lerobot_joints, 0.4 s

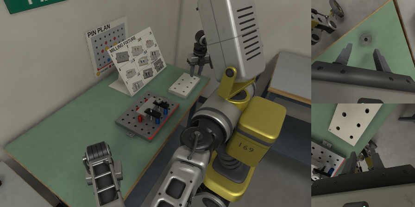R joints 96 81 -80 130 -79 101 -94, 311 -312 157, 0 0 -100, -60 -80 0, 36. L joints 84 103 -91 131 86 -84 -14, 265 395 60, 0 0 -100, 68 74 0, 56. Torso joints 403. Base. Camera -36 541 740, 43 -60 -67, -80 -60 2
{"right_j1.pos": 95.9, "right_j2.pos": 81.4, "right_j3.pos": -80.4, "right_j4.pos": 129.8, "right_j5.pos": -79.3, "right_j6.pos": 101.3, "right_j7.pos": -93.8, "right_grip.pos": 33, "left_j1.pos": 83.8, "left_j2.pos": 102.6, "left_j3.pos": -91.1, "left_j4.pos": 131.4, "left_j5.pos": 86.4, "left_j6.pos": -83.6, "left_j7.pos": -13.7, "left_grip.pos": 51, "t1.pos": 402.5, "forward.pos": 0.0, "left.pos": 0.0, "turn_left.pos": 0.0}

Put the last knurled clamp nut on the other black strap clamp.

{"right_j1.pos": 95.9, "right_j2.pos": 81.4, "right_j3.pos": -80.5, "right_j4.pos": 129.8, "right_j5.pos": -79.4, "right_j6.pos": 101.2, "right_j7.pos": -93.8, "right_grip.pos": 33, "left_j1.pos": 84.9, "left_j2.pos": 105.7, "left_j3.pos": -94.3, "left_j4.pos": 130.6, "left_j5.pos": 85.1, "left_j6.pos": -81.9, "left_j7.pos": -15.5, "left_grip.pos": 51, "t1.pos": 403.4, "forward.pos": 0.0, "left.pos": 0.0, "turn_left.pos": 0.0}
